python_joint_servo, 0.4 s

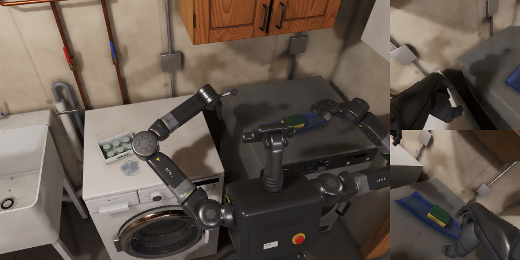R joints 115 91 -52 127 -88 83 -148, 426 -356 142, 23 3 -97, 97 11 23, 50, tips 15 2 124, 15 91 125, 6 44 74, -10 40 66, -21 39 59. L joints 134 35 -86 99 91 -74 64, 562 50 142, -4 -26 -97, -99 16 0, 18, tips 15 -24 124, 15 -70 125, 7 -44 74, -10 -40 66, -22 -39 59. Torso joints 104. Camera -442 386 1081, 69 -15 -70, -23 -97 -1
right.servo_j([2.014, 1.589, -0.909, 2.225, -1.536, 1.455, -2.579])
right.gripper.move(0.050)
right.move_thumb(0.015, 0.002, 0.124)
right.move_index(0.015, 0.091, 0.125)
right.move_middle(0.006, 0.044, 0.074)
right.move_ring(-0.010, 0.040, 0.066)
right.move_little(-0.021, 0.039, 0.059)
left.servo_j([2.346, 0.612, -1.508, 1.729, 1.582, -1.288, 1.121])
left.gripper.move(0.018)
left.move_thumb(0.015, -0.024, 0.124)
left.move_index(0.015, -0.070, 0.125)
left.move_middle(0.007, -0.044, 0.074)
left.move_ring(-0.010, -0.040, 0.066)
left.move_little(-0.022, -0.039, 0.059)
torso.move(0.104)

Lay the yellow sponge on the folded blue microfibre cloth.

finish()
